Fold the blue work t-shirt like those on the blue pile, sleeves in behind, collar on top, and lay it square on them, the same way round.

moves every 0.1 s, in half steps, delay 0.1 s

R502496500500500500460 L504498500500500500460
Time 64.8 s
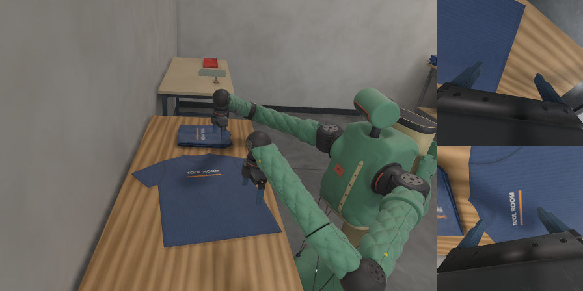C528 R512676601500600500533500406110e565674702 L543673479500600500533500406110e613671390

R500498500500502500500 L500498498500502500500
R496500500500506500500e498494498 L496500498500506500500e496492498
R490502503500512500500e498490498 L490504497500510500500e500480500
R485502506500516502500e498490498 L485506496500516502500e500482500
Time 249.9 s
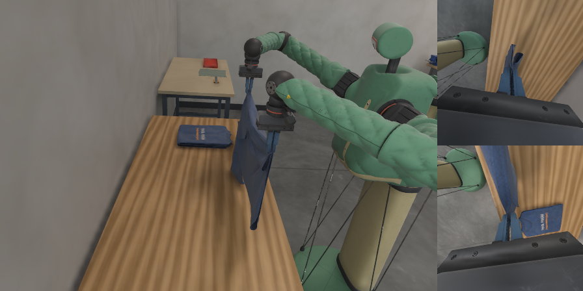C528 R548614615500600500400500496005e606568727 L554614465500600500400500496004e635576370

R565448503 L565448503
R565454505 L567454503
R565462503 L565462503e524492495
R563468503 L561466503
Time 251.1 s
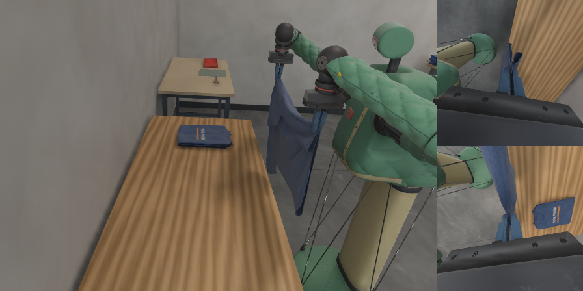C528 R581598616500600500400500496005e620564734 L586597466501600500400501496004e651576365

R520492502 L520490502
hold
hold
L502498502
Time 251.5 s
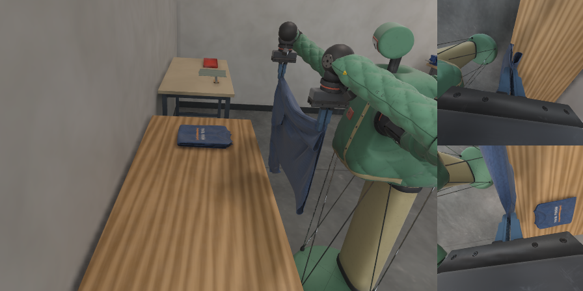C528 R583597616500600500400500496005e621564734 L588596466501600500400501496004e652576364

hold
R504496502
hold
L506496501
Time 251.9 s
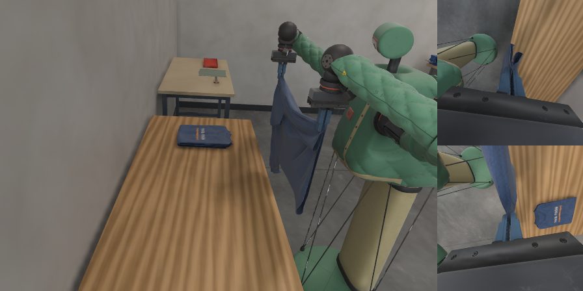C528 R583597616500600500400500496005e621564734 L588596466501600500400501496004e652576364

hold
L504496502
hold
L502496502498502500500
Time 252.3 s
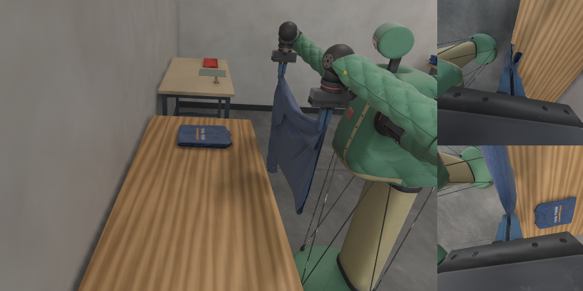C528 R583597616500600500400500496005e621564734 L588596467501600500400501496004e652576364

hold
hold
hold
hold
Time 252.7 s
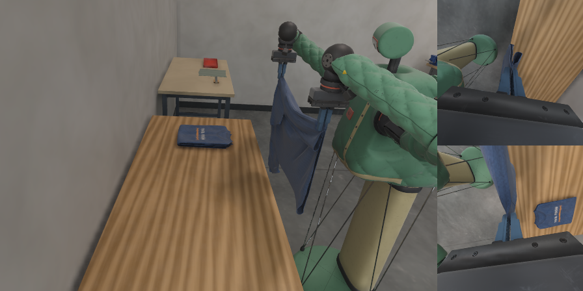C528 R583597616500600500400500496005e621564734 L588596467501600499400501496004e652576364

hold
hold
hold
hold
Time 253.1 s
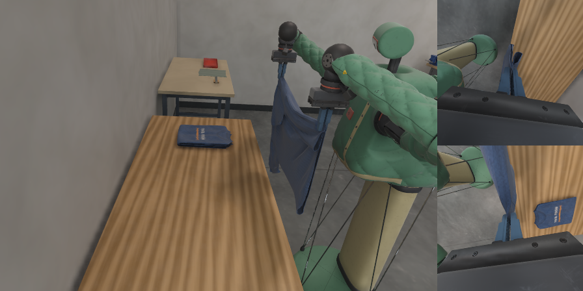C528 R583597616500600500400500496005e621564734 L588596467501600499400501496004e652576364

hold
hold
hold
hold
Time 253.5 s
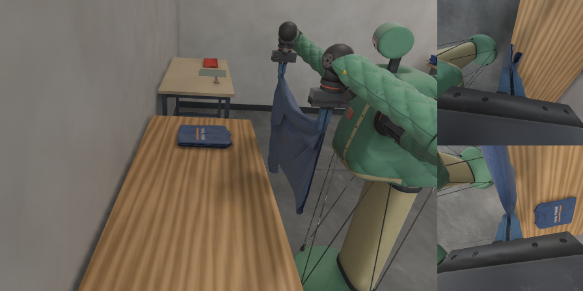C528 R583597616500600500400500496005e621564734 L588596467501600499400501496004e652576364

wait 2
R496504500500500502500 L498506500
R488512501 L492516499500500502500
R480522502e490506497 L484526498
R474532503e490508497 L475532497e492504501
R468542502e483512496 L470542497500502500500e488504501
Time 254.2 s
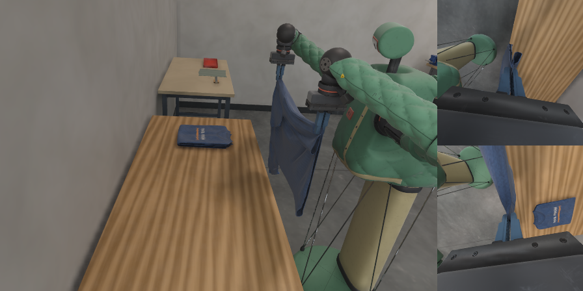C528 R580601616500600500400500496005e620565734 L586601466500600500400500496004e652577364

R464548502 L463548496
R458554503 L459554496
R454558503 L455558497
R452562501500502500500 L451562497500500500500
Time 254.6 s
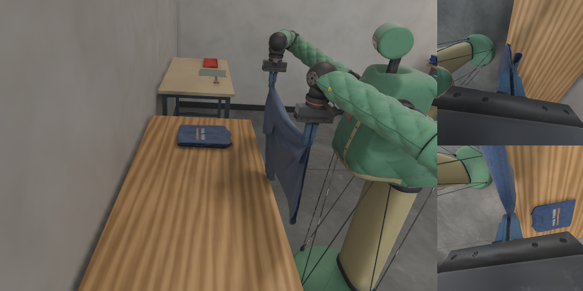C528 R569614616500600500400500496005e616570733 L575614465501600500400501497004e648580365

R452560499e468514487 L451560497
R450560499500500498500e466512486 L449560497500500498500
R450558499e464516484 L449558497500500498500
R450556499500500498500e464514484 L449556497500500498500
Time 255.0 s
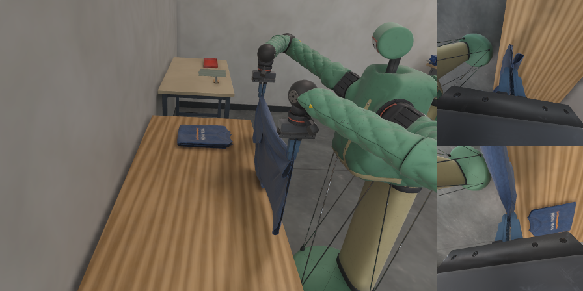C528 R560626616502600500400502496005e610573731 L566626465502600500400502497004e641582366

R448558500500500498500 L450558499500500498500
R450556499500500498500 L450556499500500498500e452500517
R450558499500500496500 L450556499500500496500e450500518
R448556500 L448554500e444504522
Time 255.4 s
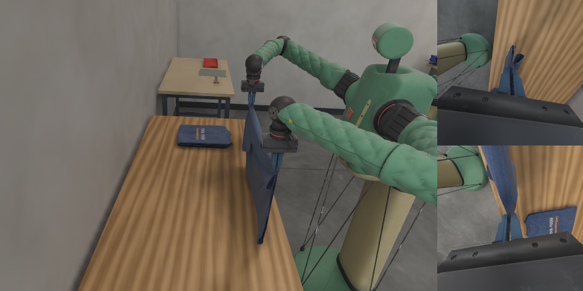C528 R548639616504600500400504496005e603576727 L554639464505600500400505496004e633583369

R448556500500500498500 L447556498500500496500e446508520
R450554499502500496500 L447556498500500496500e444508522
R449556497 L447556498500500496500e442512524
R447556498500502496500 L448556500e443510526
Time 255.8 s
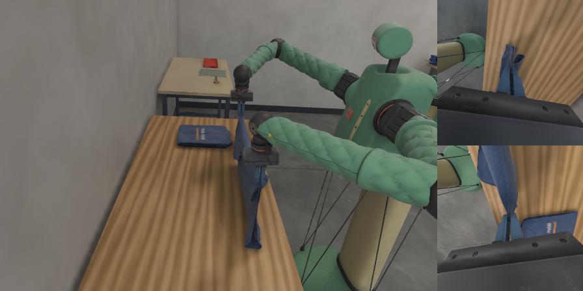C528 R535653615508600501400508496005e595579722 L541653464509600500400509496004e623585373

R448556500500500496500 L450554499500502496500
R446554500500500496500 L447554498502502496500
R446556500500500496500 L445556498502500496500
R445556498500500496500 L445556498500500496500
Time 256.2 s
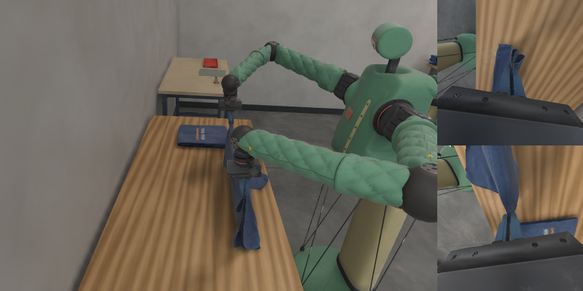C528 R524664615511599501401511496005e587584717 L530664463512599500401512497004e613588377

R445556498500500496500e451522457 L445554498500500496500e437516535
R446554500502500496500 L445554498500500496500e440516537
R446554500502500496500 L445552498500500496500e440520539
R445552498500500496500 L448554500500500496500e436528543
